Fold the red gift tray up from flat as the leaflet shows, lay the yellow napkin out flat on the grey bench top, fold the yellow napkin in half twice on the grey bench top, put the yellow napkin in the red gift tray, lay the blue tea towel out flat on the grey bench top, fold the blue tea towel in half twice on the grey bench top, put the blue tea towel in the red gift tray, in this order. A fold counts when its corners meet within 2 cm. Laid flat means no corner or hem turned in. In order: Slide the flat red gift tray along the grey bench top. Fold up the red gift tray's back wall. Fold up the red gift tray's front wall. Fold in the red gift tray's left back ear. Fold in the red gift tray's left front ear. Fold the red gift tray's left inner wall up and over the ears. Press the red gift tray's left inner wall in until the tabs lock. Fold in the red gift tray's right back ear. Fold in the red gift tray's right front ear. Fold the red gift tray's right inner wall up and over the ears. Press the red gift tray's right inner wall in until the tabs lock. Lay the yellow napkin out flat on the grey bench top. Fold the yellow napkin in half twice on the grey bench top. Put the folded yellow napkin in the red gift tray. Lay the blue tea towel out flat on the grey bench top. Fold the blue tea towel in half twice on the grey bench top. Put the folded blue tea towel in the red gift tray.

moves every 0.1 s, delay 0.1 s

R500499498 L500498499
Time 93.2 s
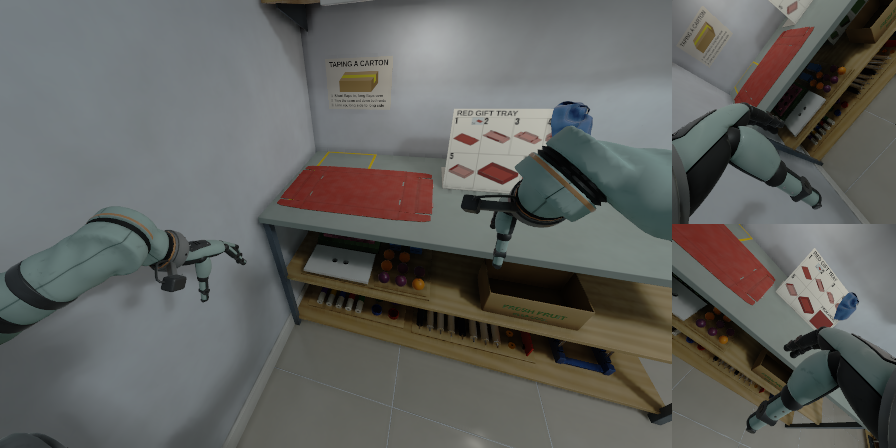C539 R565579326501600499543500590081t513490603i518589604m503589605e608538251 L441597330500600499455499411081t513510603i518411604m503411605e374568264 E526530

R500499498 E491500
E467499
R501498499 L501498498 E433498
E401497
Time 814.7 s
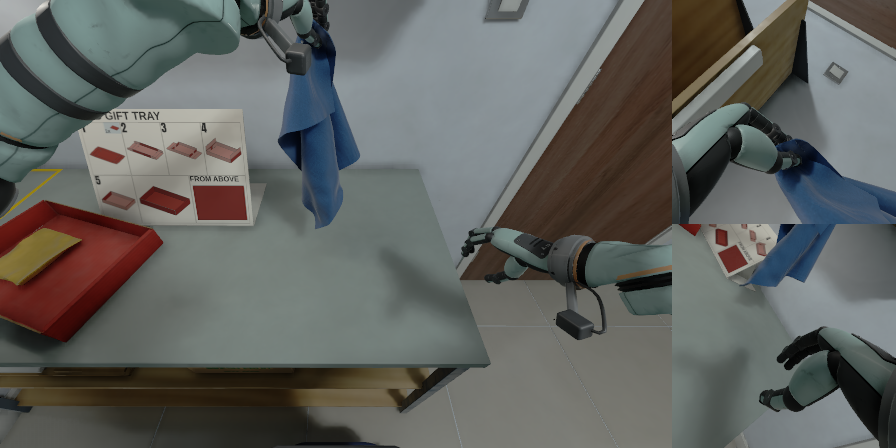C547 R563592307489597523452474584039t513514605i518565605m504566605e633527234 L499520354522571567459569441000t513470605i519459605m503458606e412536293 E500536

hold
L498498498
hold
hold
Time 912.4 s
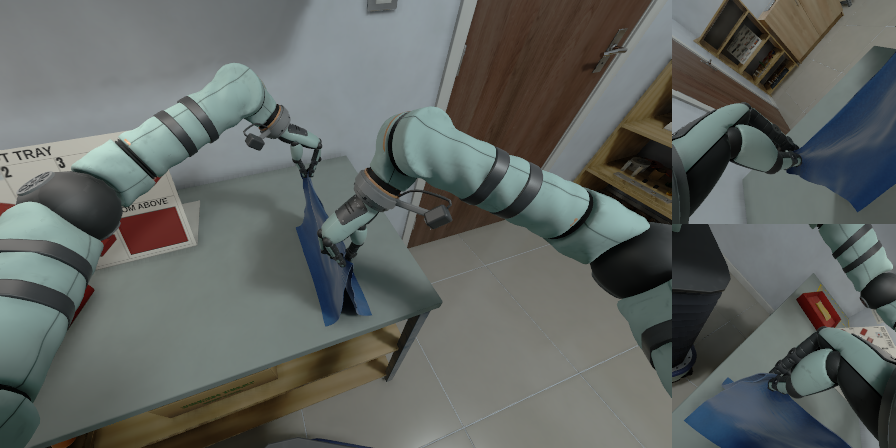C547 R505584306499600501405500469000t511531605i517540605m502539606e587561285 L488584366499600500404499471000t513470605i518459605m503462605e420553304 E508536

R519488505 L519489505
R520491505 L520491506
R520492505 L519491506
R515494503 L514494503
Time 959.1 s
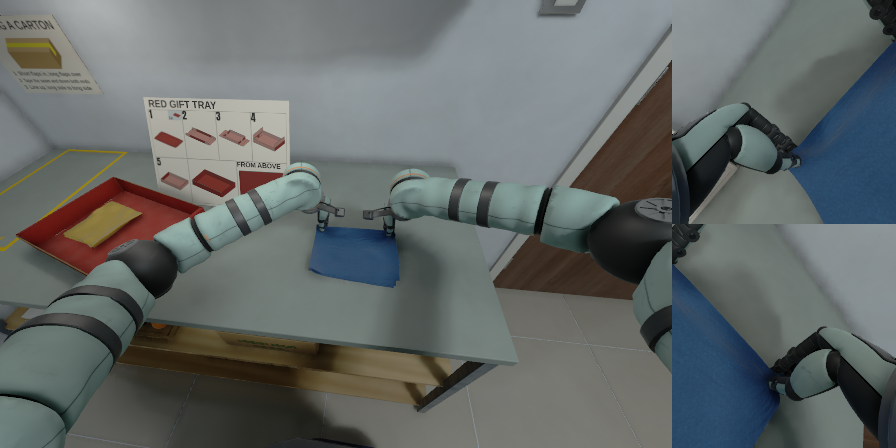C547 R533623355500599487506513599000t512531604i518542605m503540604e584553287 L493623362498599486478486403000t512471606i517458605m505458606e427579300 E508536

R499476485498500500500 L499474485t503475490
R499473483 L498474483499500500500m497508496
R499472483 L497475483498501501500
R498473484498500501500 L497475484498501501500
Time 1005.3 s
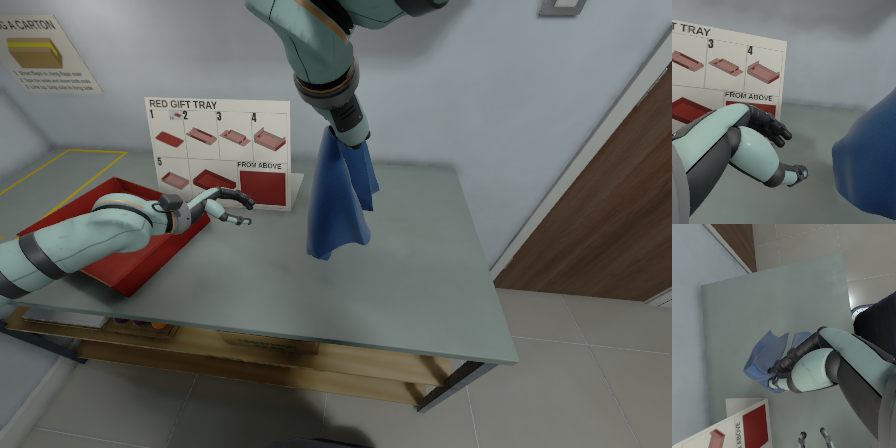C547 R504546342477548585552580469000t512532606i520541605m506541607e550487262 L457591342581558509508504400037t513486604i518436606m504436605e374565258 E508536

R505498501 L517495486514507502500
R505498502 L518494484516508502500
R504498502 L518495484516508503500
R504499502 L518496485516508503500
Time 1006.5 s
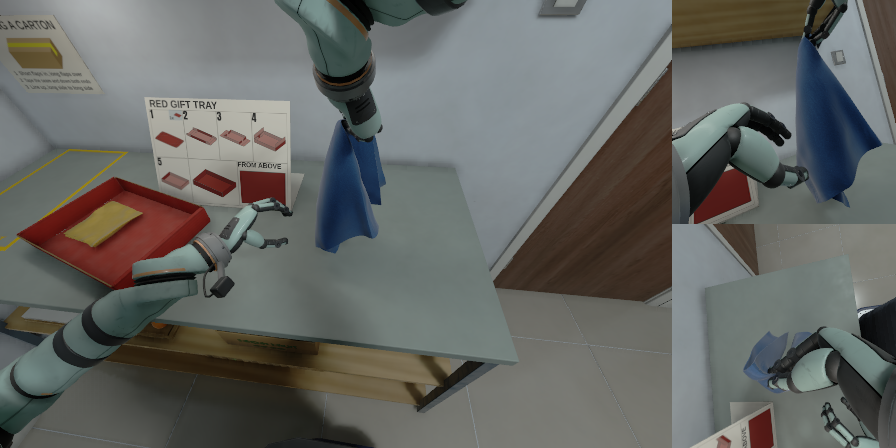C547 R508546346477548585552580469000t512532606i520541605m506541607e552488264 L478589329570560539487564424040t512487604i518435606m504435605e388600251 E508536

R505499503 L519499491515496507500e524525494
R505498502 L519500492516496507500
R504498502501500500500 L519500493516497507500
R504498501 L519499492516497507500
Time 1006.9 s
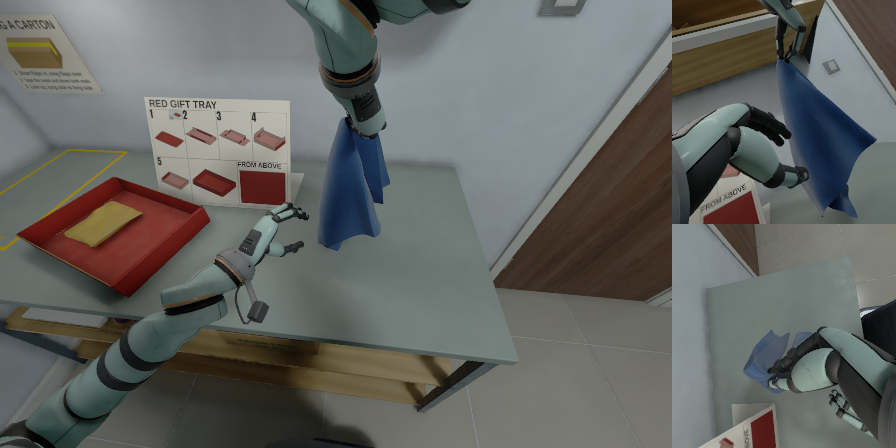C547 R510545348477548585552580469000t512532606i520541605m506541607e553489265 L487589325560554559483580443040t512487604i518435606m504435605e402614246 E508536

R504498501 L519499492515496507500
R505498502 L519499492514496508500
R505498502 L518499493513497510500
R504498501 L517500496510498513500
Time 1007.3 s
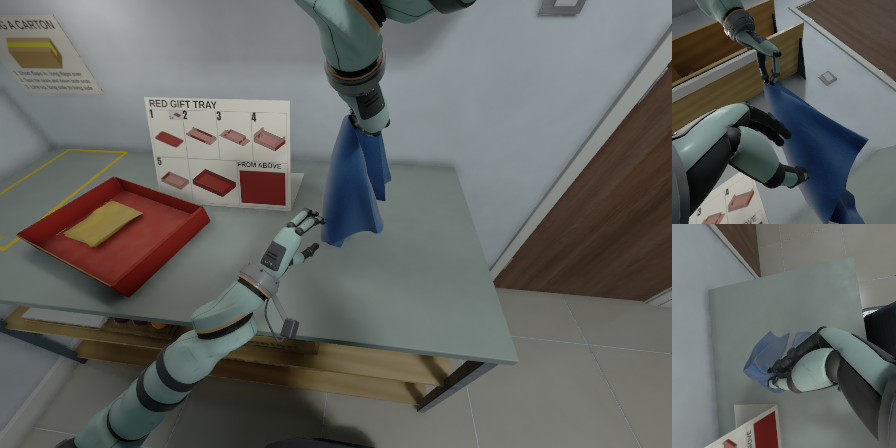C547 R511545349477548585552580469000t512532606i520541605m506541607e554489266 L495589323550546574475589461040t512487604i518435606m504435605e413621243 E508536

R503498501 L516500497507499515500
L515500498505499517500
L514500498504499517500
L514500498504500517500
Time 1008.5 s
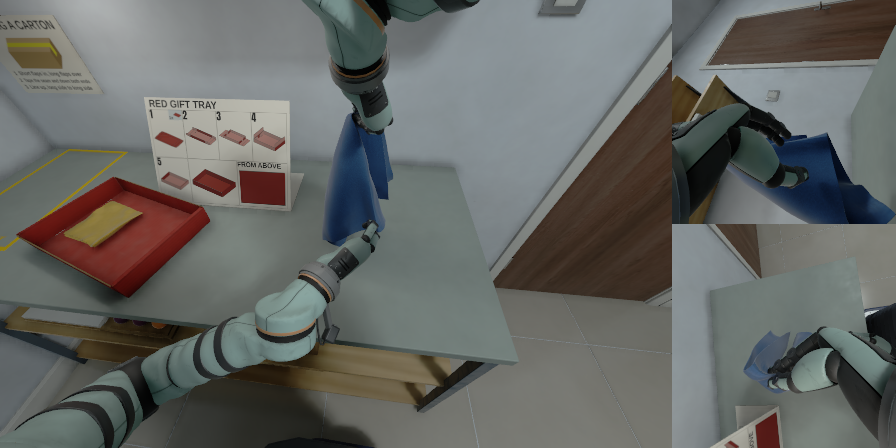C547 R512545350477548585552580469000t512532606i520541605m506541607e554489266 L513592322508547588419554479040t512487604i518435606m504435605e424613271 E508536

L515500498504499517500
L515500498505499517500
L515501498505499517500
L514501498504499517500
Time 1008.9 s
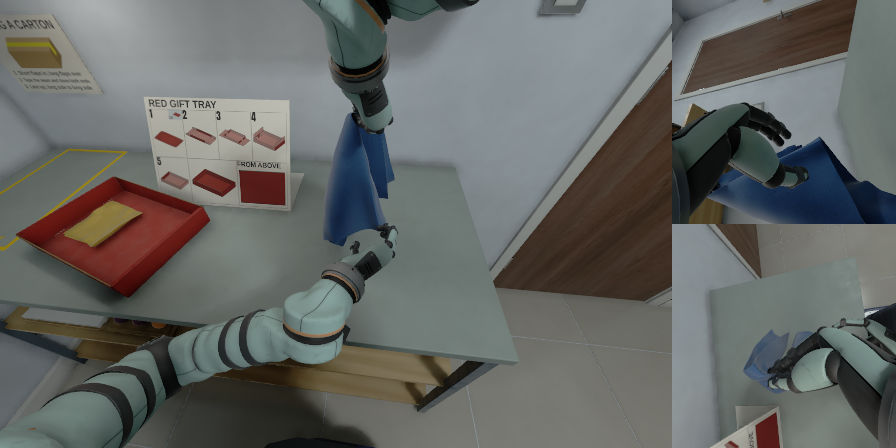C547 R512545350477548585552580469000t512532606i520541605m506541607e554489265 L518593322496541591409536480040t512487604i518435606m504435605e431612275 E508536

L514501499504499517500e521493511
L515501499504499517500
L514500498504498516500
L511500498504499513500
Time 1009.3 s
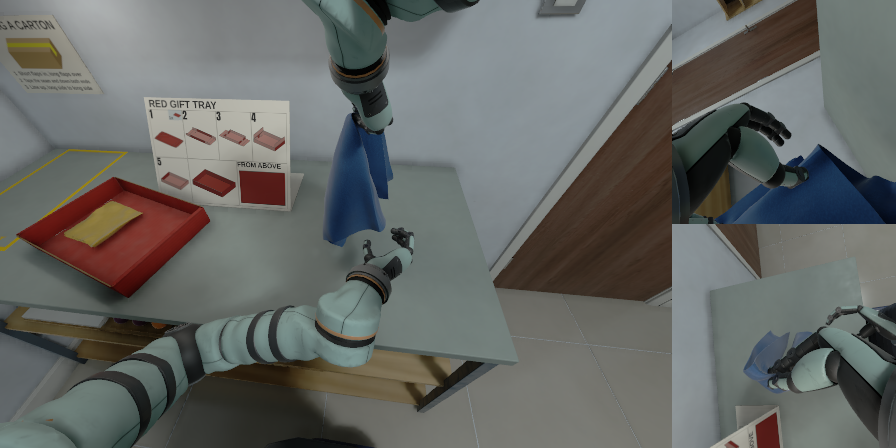C547 R512545350477548585552580469000t512532606i520541605m506541607e554489266 L524594322484531594403509480040t512487604i518435606m504435605e443610280 E508536

L508499499503500510500
L504499499
L501499499500500501500
hold
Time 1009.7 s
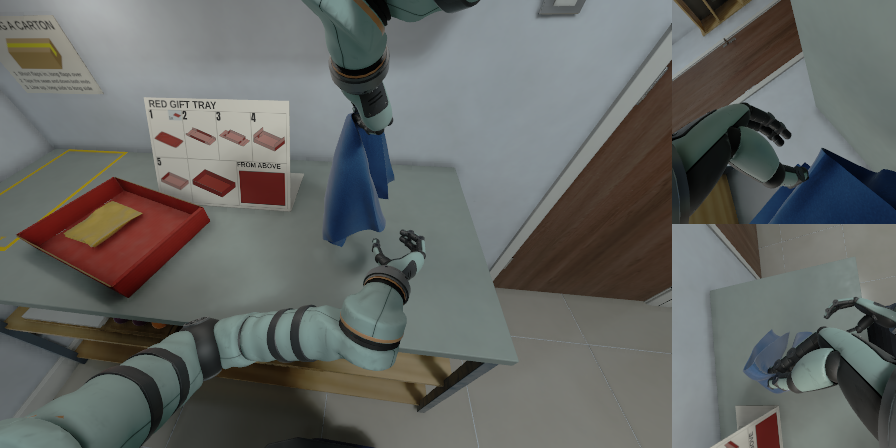C547 R512545350477548585552580469000t512532606i520541605m506541607e554489266 L527595322479526594402498479040t512487604i518435606m504435605e446609281 E508536

L500498499
hold
hold
L500499499
L499499499
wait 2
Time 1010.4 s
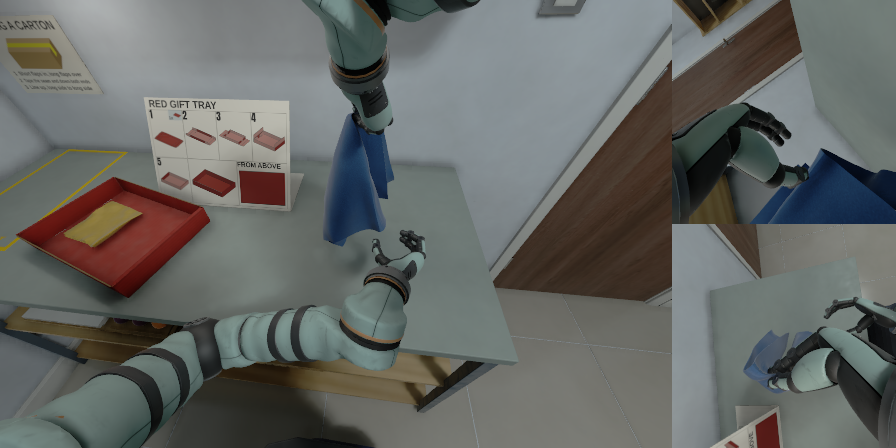C547 R512545350477548585552580469000t512532606i520541605m506541607e554489266 L526595322479526594402498479040t512487604i518435606m504435605e446609281 E508536

hold
hold
hold
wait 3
L498499504500500497500t500495500i500505500m500505500
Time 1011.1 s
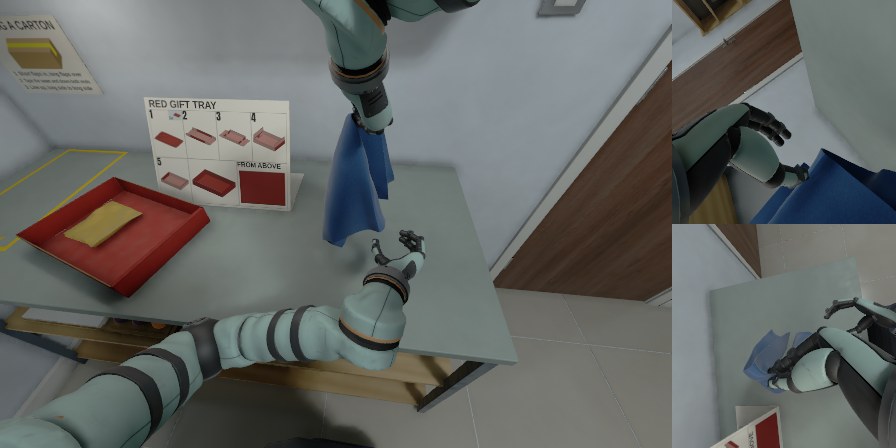C547 R512545350477548585552580469000t512532606i520541605m506541607e554489266 L526595322479526594402498479040t512487604i518435606m504435605e446609281 E508536

L496500509500501495500t500494499i500504499m500502499e488494507
L495500511499501494500t500498500i500502500m500502500
L495500511499501494500t500497500i500503500m500501500
L495501511500501494500t501491499i499507499m500504500
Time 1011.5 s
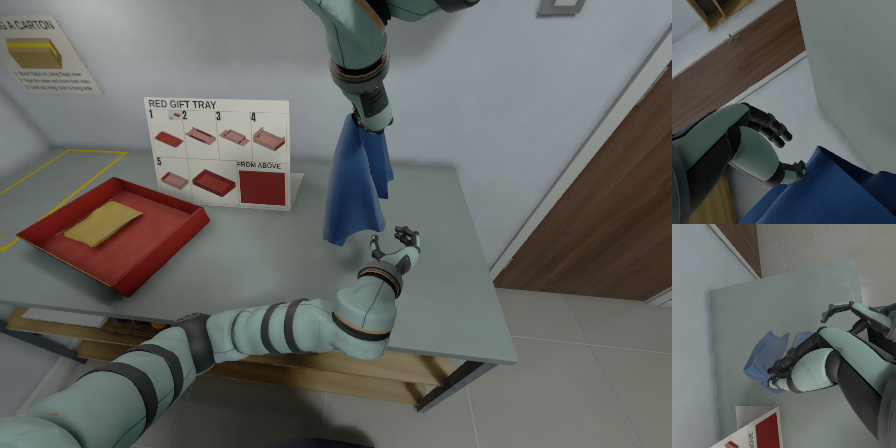C547 R512545350477548585552580469000t512532606i520541605m506541607e554489265 L525595326482528594402506480033t513483604i518438605m504437605e441607283 E508536

L495501510500501494500t500499500i500502500m500501500
L495500510499501494500t501492499i500505499m500504499
L496500511499501495500t500503501i500497501m499500500
L498501510500501497500m499500500
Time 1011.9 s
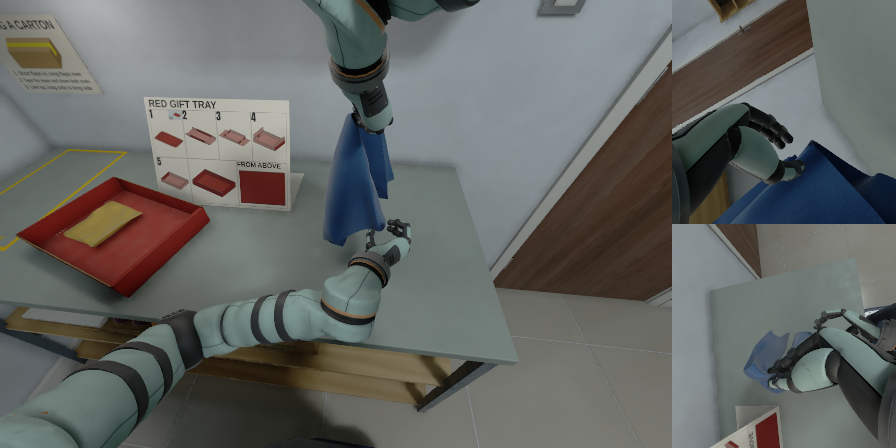C547 R512545350477547585552580469000t512532606i520541605m506541607e554489266 L523596332486531594403514481023t513477604i518443605m504441605e436606284 E508536

L499501508m500499501
L500501506
L500500505
L500500505
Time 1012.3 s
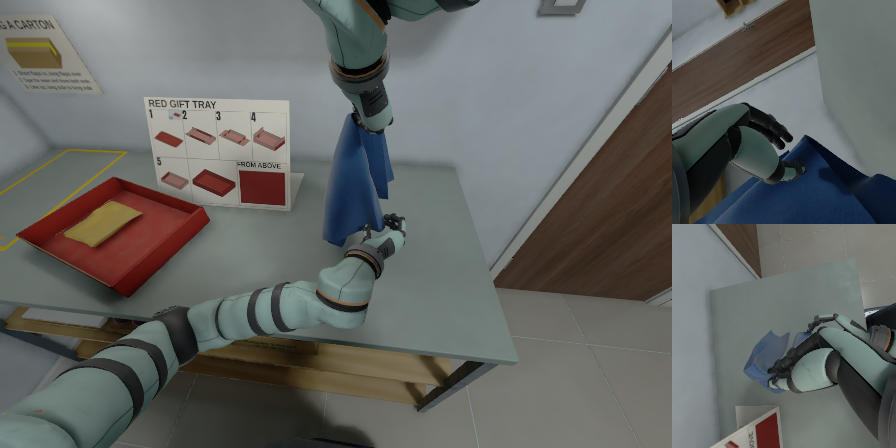C547 R512545350477548585552580469000t512532606i520541605m506541607e554489265 L523597335488531594403516482028t513481605i518440606m503440606e435605285 E508536

L500501505t500501500
L499501506
L499500506
hold
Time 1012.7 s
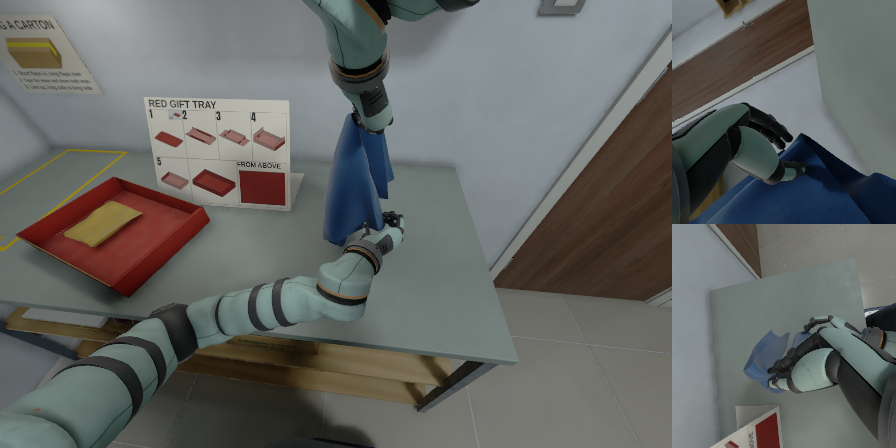C547 R512545350477548585552580469000t512532606i520541605m506541607e554489265 L522598338487531594403516482029t513481605i518440606m503440606e434604285 E508536

L500499500
hold
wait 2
Lt500496500i500504500m500504500
Lt500494500i500507500m500506500
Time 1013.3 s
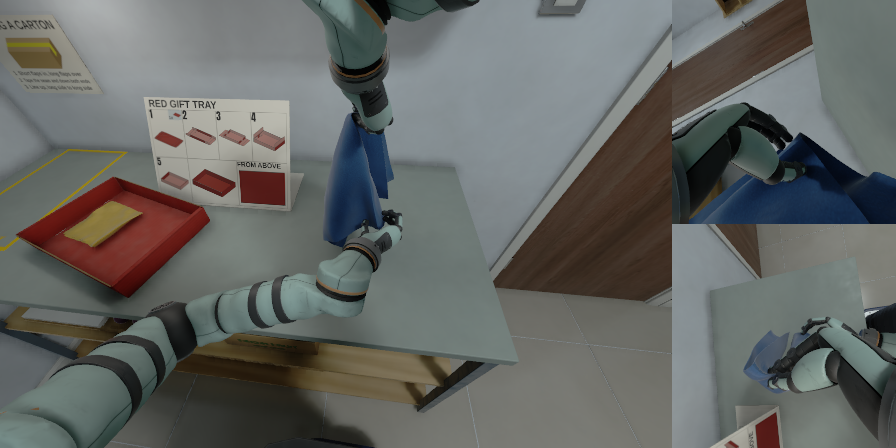C547 R512545350477548585552580469000t512532606i520541605m506541607e554489265 L522598339488531594403516482029t513481605i518440606m503440606e434603285 E508536

Lt500494500m500506500
Lt500495500i500507500m500506500
Lt500495500i500507500m500506500
Lt500495500i500507500m500506500
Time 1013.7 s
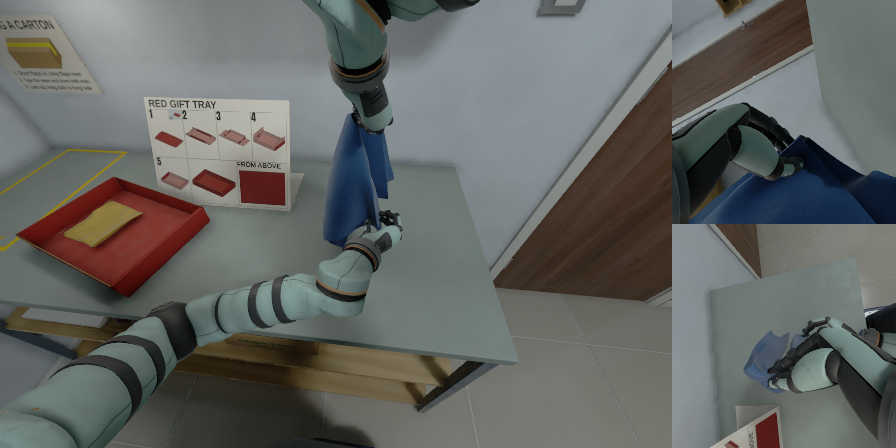C547 R512545350477548585552580469000t512532606i520541605m506541607e554489265 L522598339488531594403516482013t513474605i518449606m503448606e434603285 E508536

Lt500495499i500507499m500506499
Lt500494499i500507499m500506499
Li500507499m500506500
Lm500505500
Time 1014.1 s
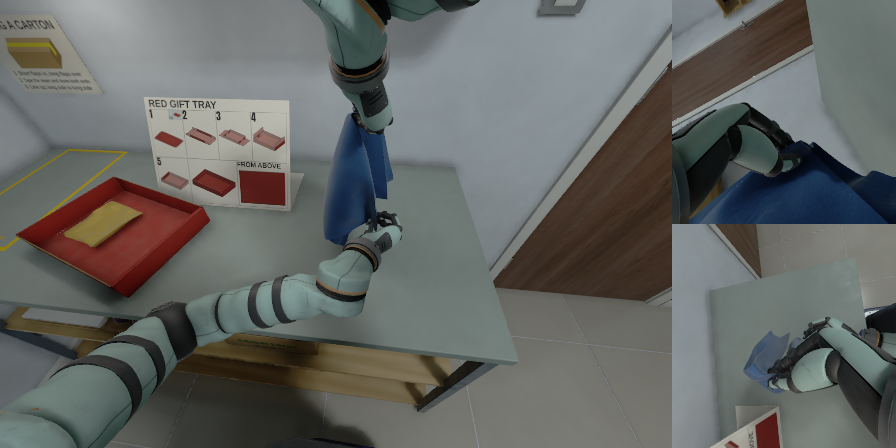C547 R512545350477548585552580469000t512532606i520541605m506541607e554489265 L522598339488531594403516482002t513470604i518456606m503454605e434603285 E508536

Lt500495500i500506498m500505500
Lm500506499
Lt500492498i499507498m500503499
Lt501484494i498512495m501505497
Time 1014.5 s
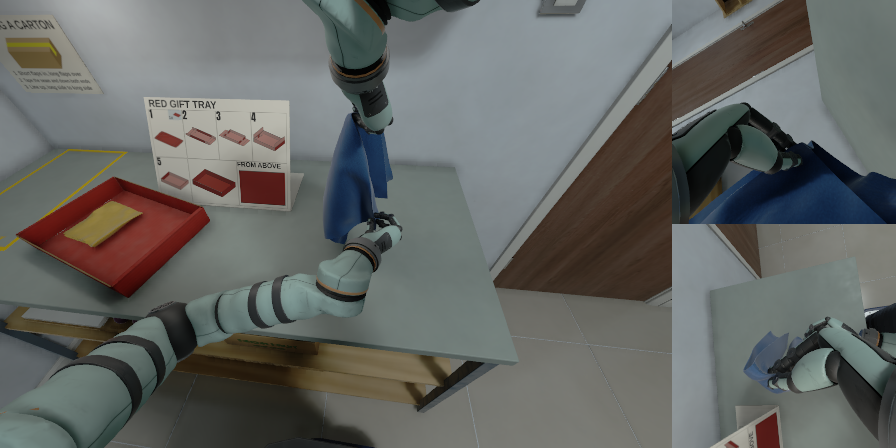C547 R512545350477548585552580469000t512532606i520541605m506541607e554489265 L522598339488531594403516482000t513470606i518457606m503459606e434603285 E508536

Lt502478491i498516493m501507496
hold
hold
hold
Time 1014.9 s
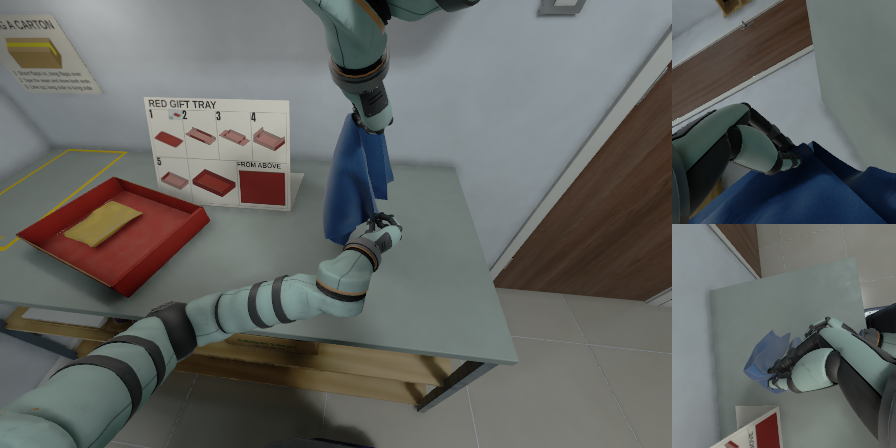C547 R512545350477548585552580469000t512532606i520541605m506541607e554489265 L522598339488531594403516482000t512471605i516459605m504460606e434603285 E508536

hold
hold
hold
hold
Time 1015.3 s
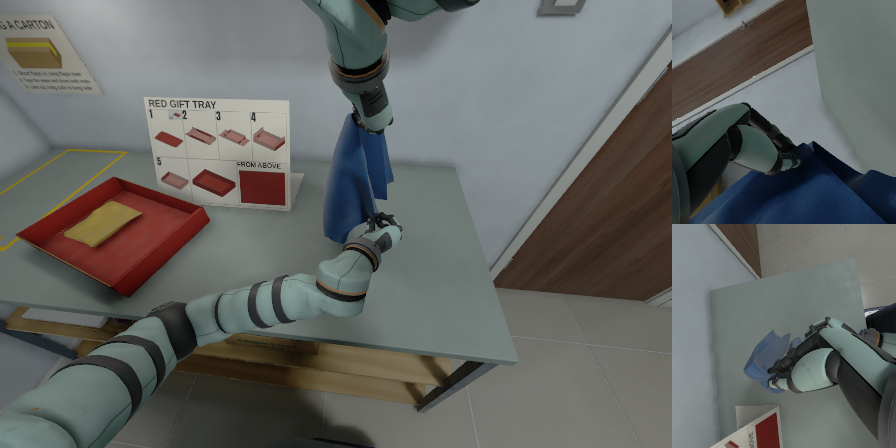C547 R512545350477548585552580469000t512532606i520541605m506541607e554489265 L522598339488531594403516482000t512471605i516459605m504460606e434603285 E508536

hold
hold
hold
hold
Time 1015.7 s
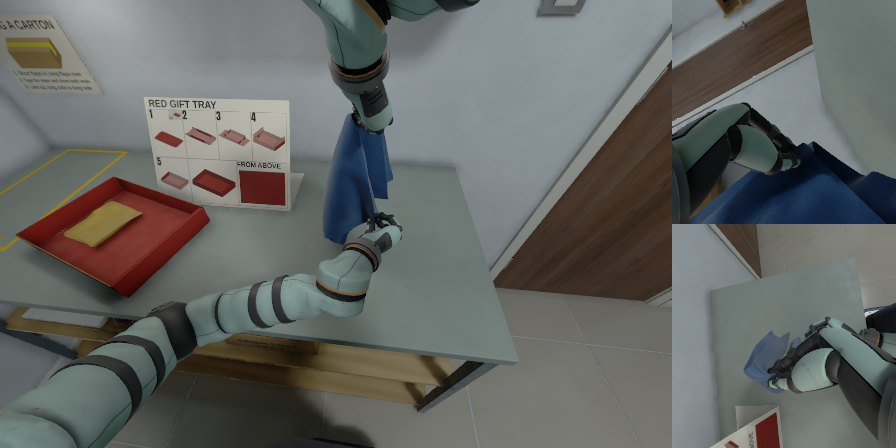C547 R512545350477548585552580469000t512532606i520541605m506541607e554489265 L522598339488531594403516482000t512471605i516459605m504460606e434603285 E508536

hold
hold
hold
hold
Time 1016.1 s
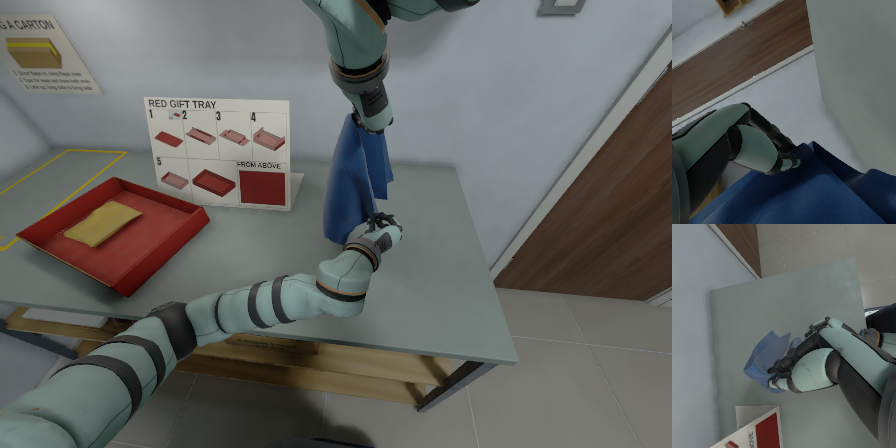C547 R512545350477548585552580469000t512532606i520541605m506541607e554489265 L522598339488531594403516482000t512471605i516459605m504460606e434603285 E508536

hold
hold
hold
R502499498499501501500 L497497498500502502500e493493505
R505500497499503502500 L493496497499504506500
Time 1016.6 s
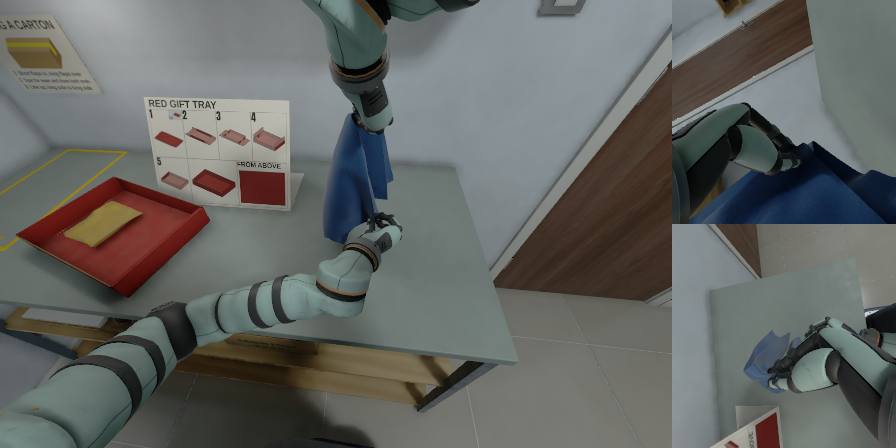C547 R512545350478548585551580469000t512532606i520541605m506541607e554489266 L522598339488531594403515483000t512471605i516459605m504460606e433602286 E508536

R507501495499504502500 L489495495498507510500
R509502494498505502500 L486493494498509512500
R510502494498505503500 L485493495497509513500
R510502494498505503500 L485493496497509514500
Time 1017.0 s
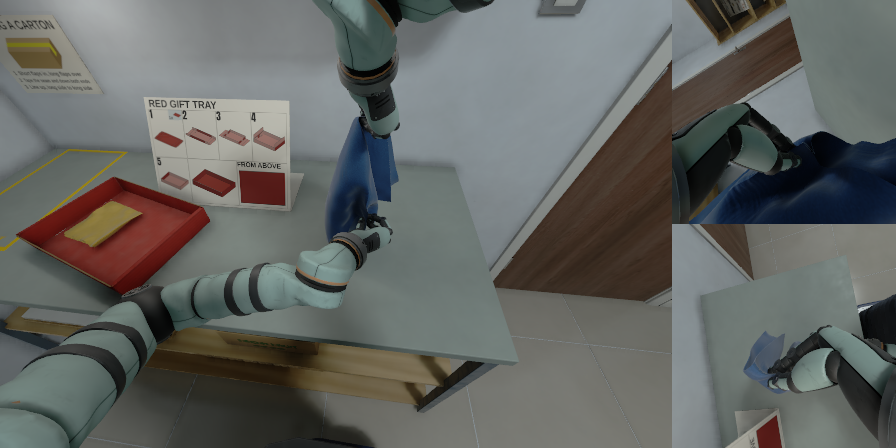C547 R516547348482549585546581463000t512532606i520541605m506541607e557488265 L516596337494532595400497495000t512471605i516459605m504460606e424594291 E508536

R510503494498506503500 L485493496498509514500
R510503494498506503500 L485493496497509514500
R510503494498505503500 L485492496497509514500
R510503494498505503500 L484492495497509514500
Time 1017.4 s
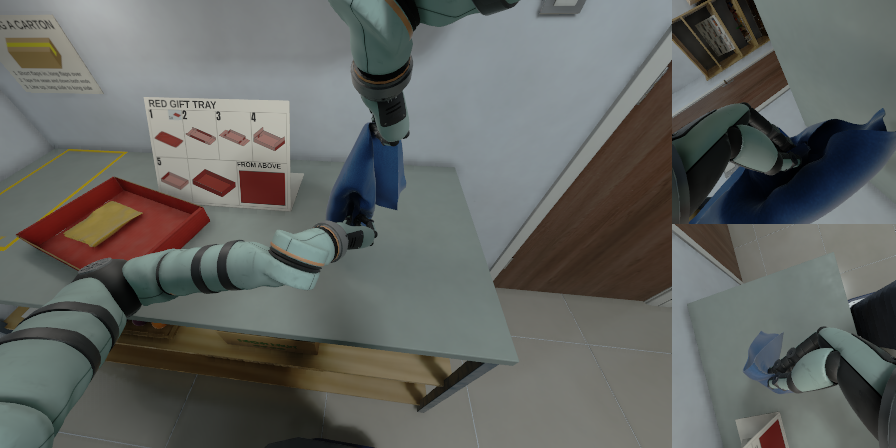C547 R520549346486551585539582457000t512532606i520541605m506541607e560488265 L509594335501535594403476509000t512471605i516459605m504460606e415581295 E508536

R510504493498505503500 L485492495497509514500
R509505493497506503500 L485492495497509514500
R509505493497506503500 L486492496497509513500
R510505493498505503500 L487491496497509513500
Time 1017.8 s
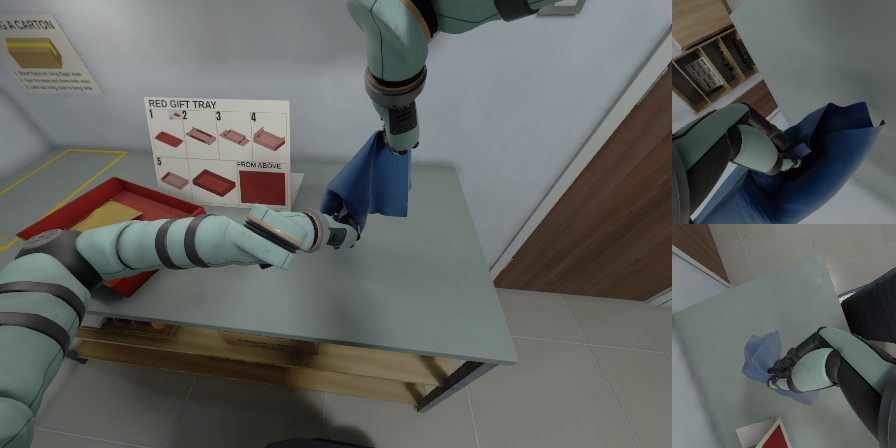C547 R525551343491553584531582451000t512532606i520541605m506541607e563488264 L502591334506539592413457524000t512471605i516459605m504460605e408567296 E508536

R510505492498505503500 L488491497497509514500
R510504492498505503500 L489490497498509514500
R510505492498505503500 L490489498498509514500
R509507492498506503500 L490489499497509514500
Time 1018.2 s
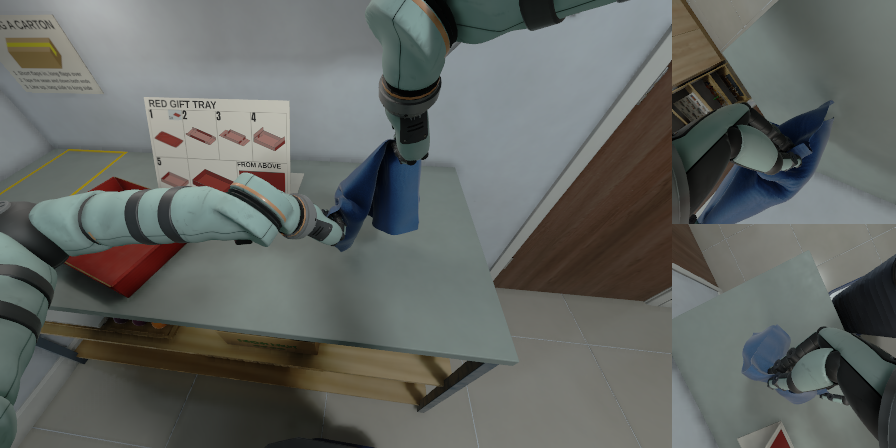C547 R529554340495555583523582447000t512532606i520541605m506541607e567488264 L496588333510543590428441537000t512471605i516459605m504460605e405555297 E508536

R509508492498506503500 L490489500497509514500
R509507492498505503500e513506504 L491489500497509514500
R509506492498505503500 L492488500497508514500
R509506492498505503500e512506504 L494488501498508514500
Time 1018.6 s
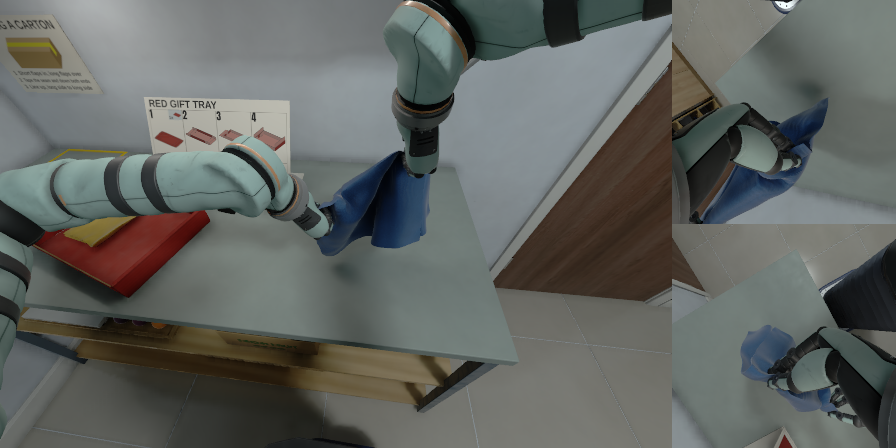C547 R533558337500558582515581443000t512532606i520541605m506541607e572489264 L492583333513549586448430548000t513471605i516459605m504460605e406545297 E508536

R508508491498506503500 L494488502498509514500
R508508492498506503500 L494488502497509514500
R508509491498505503500 L493487501497509514500
R508509490498505504500 L493487501498509514500
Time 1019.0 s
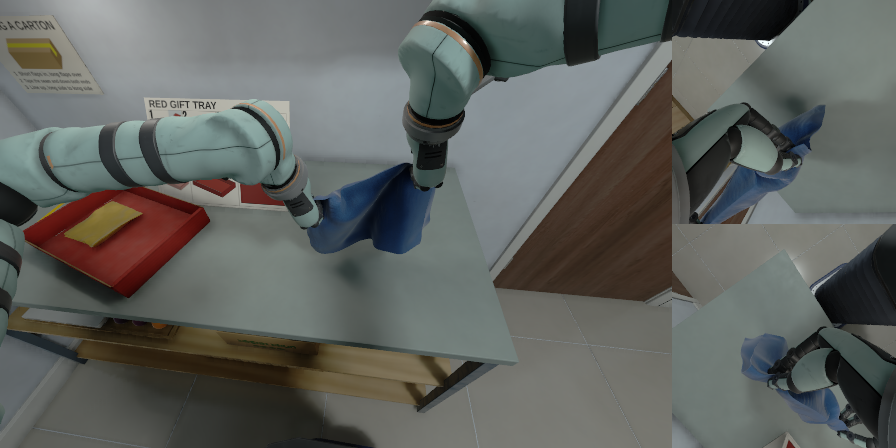C547 R536562335503560580507580440000t512532606i520541605m506541607e575490264 L489580334513555583468423556000t513471605i516458605m504460605e408540298 E508536

R508509490498505504500 L493487501498509513500
R508510490498505503500 L493487500498509514500
R508510490498506503500 L493487501498508514500
R508509490498506503500 L494487501498508513500
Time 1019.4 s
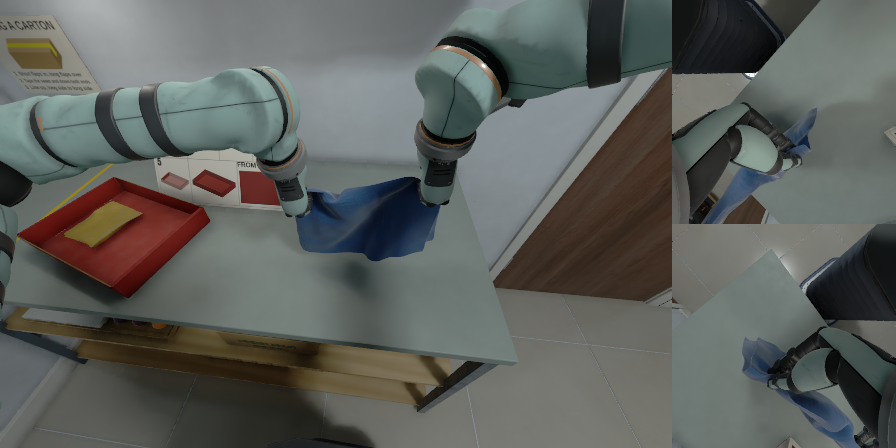C547 R540568330507563578497578437000t512532606i520541605m506541607e581492264 L485574335513561579495421561000t513471605i516458605m504460605e412532299 E508536

R506507492498504502500 L495490500498507511500
R504504494498503501500 L496493500499505508500
R502502497 L498495500499502504500
R501500498
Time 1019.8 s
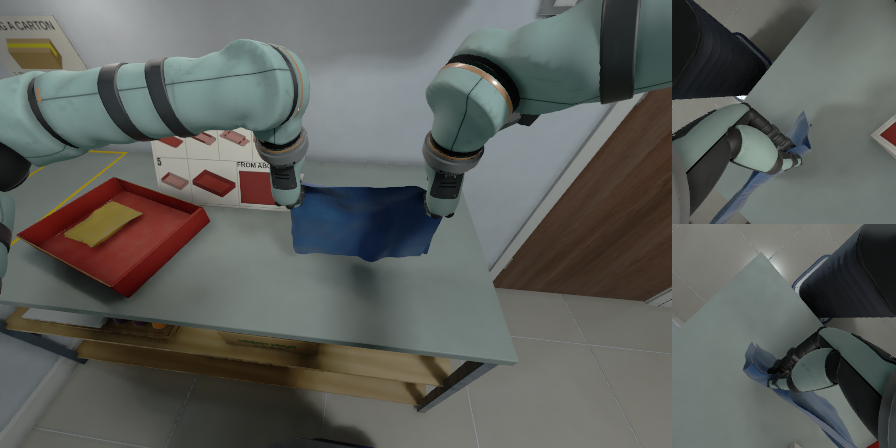C547 R542571328509565576492576436000t512532606i520541605m506541607e582492264 L483571336512564576510423563000t513471605i516458605m504460605e414529299 E508536

L500499499500500501500
hold
hold
hold
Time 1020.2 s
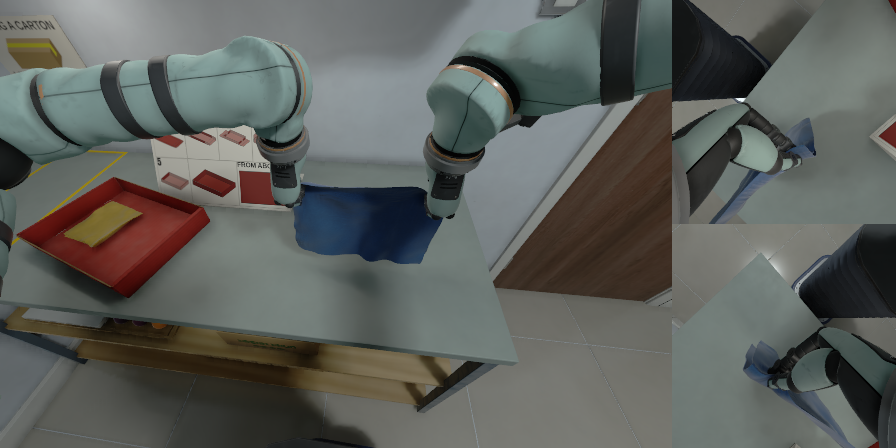C547 R542571328509565576492576436000t512532606i520541605m506541607e582492264 L483571336511564576511423563000t513471605i516458605m504460605e415528299 E508536

hold
hold
hold
hold
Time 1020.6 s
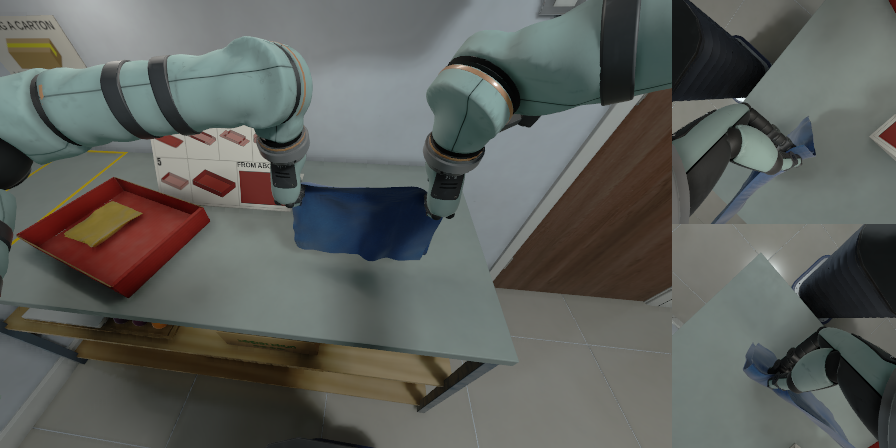C547 R542571328509565576492576436000t512532606i520541605m506541607e582492264 L483571336511564576511423563000t513471605i516458605m504460605e415528299 E508536

hold
R500498499501500501500
hold
R500499499500500500500
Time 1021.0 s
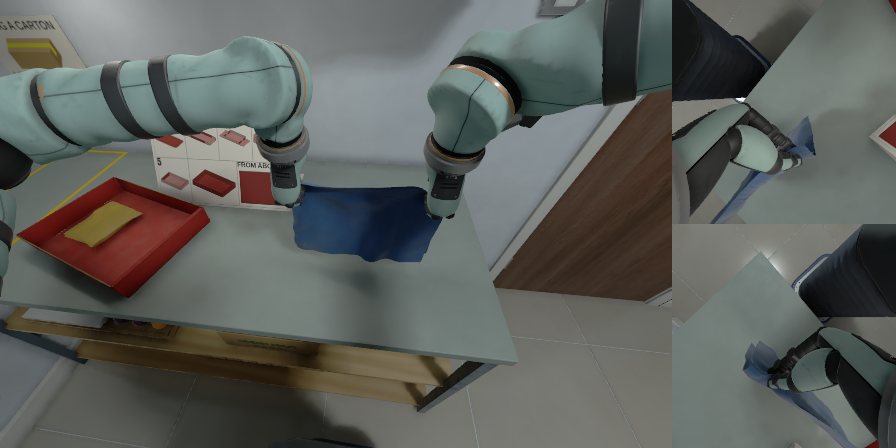C547 R542571328509564576491577436000t512532606i520541605m506541607e583492264 L483571336511564576511423563000t513471605i516458605m504460605e415528299 E508536

hold
hold
hold
hold
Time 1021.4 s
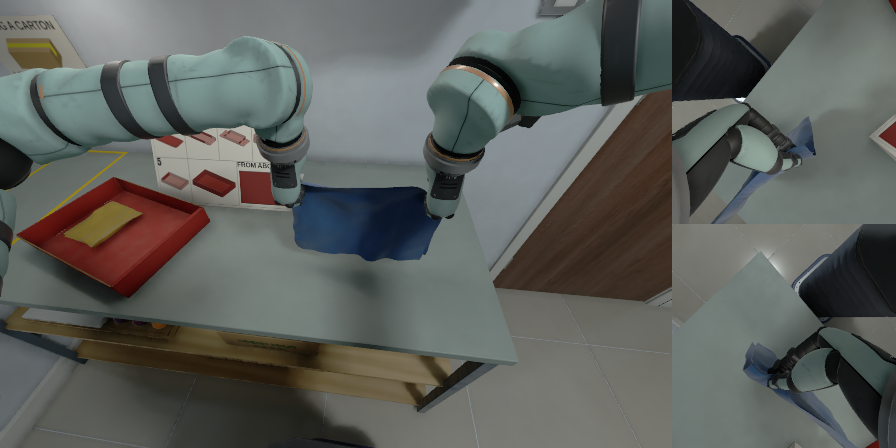C547 R542571328509564576492576436000t512532606i520541605m506541607e583492264 L483571336511564576511423563000t513471605i516458605m504460605e415528299 E508536

hold
hold
hold
hold
hold
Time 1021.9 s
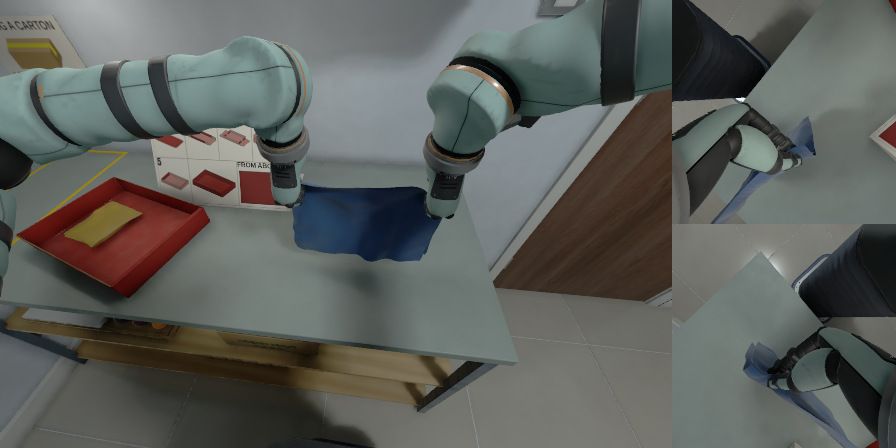C547 R542571328509564576492576436000t512532606i520541605m506541607e582492264 L483571336511564576511423563000t513471605i516458605m504460605e415528299 E508536

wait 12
R500499494499500500500 L500499494499500500500
R500499489497500501500 L500500488497500500500
R500500484495500501500 L500500483495500501500
R500501480493500501500 L499500480493500501500
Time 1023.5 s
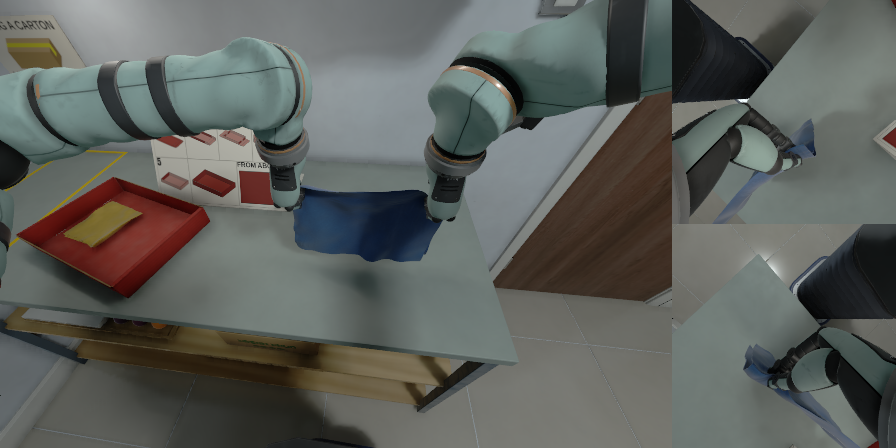C547 R542571325509567574491574434000t512532606i520541605m505541607e584492263 L483572332511566574511425566000t513471605i516458605m504460605e415527299 E508536

R500501478492500501500 L499500478493500501500
R501501477492500501500 L500501478493500501500
R501501477493500501500 L501501478492500501500
R501501478493500501500 L500501478492500501500
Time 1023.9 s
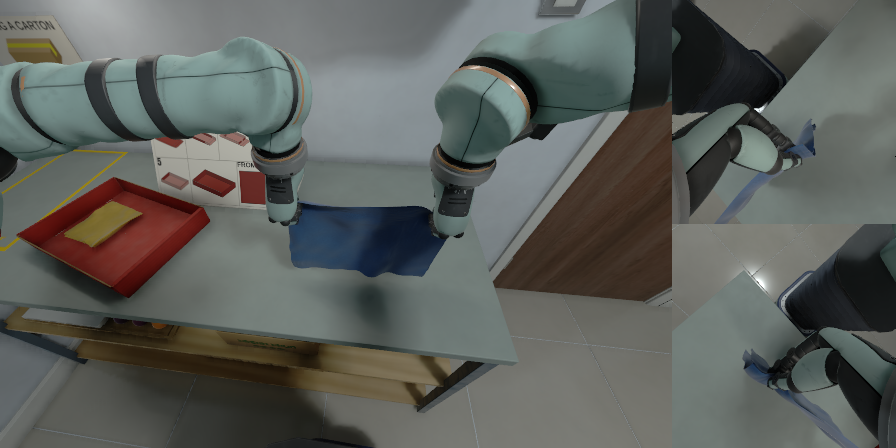C547 R542572315507575566490566426000t512532606i520540605m505541607e587492261 L483573323510574567512433573000t513471605i516458605m504460605e415525298 E508536

R500501478492500501500 L499501478492500501500
R499501478492500501500 L499501478492500501500
R499501479492500501500 L499501478492500501500
R500501478492500501500 L500501478492500501500
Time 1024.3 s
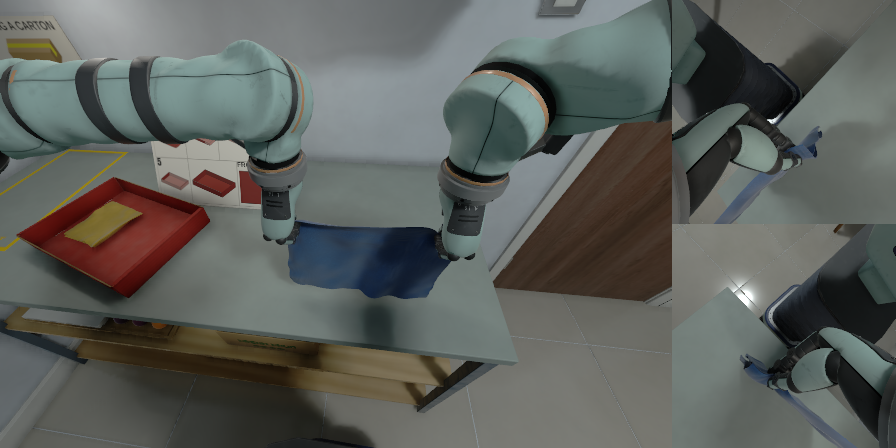C547 R541574306506582557489558419000t512532606i520540605m505541607e589492260 L482574313509581558513442580000t513471605i516458605m504460605e414524298 E508536

R500501478492500501500 L500502478492500501500
R500501478492500501500 L499503478493500501500
R500501479493500501500 L499502479493500501500
R499502479493500501500e501500499 L499502478492500501500
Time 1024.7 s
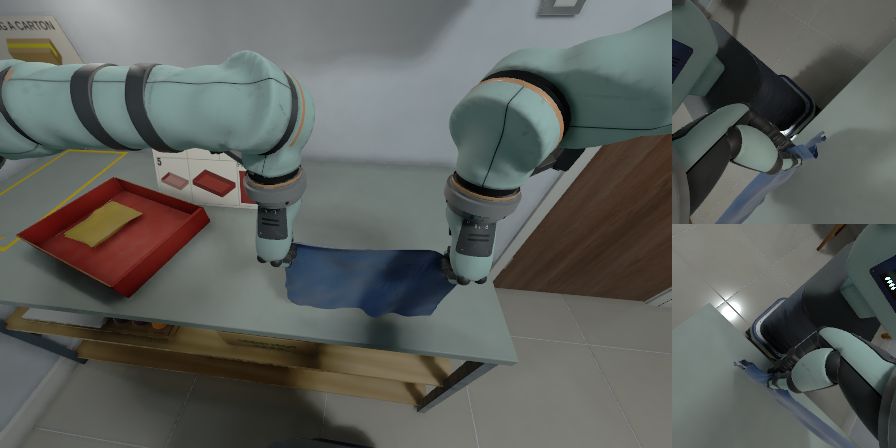C547 R541575297505587549489549413000t512532606i520540605m505541607e591493259 L482575305507587549513450586000t513471605i516458605m504460605e414524298 E508536

R499502478492500501500 L499501478492500501500
R499502477492500501500 L499501478492500501500
R499501477492501501500 L500501477492500501500
R500501478492501501500 L500501477492500501500
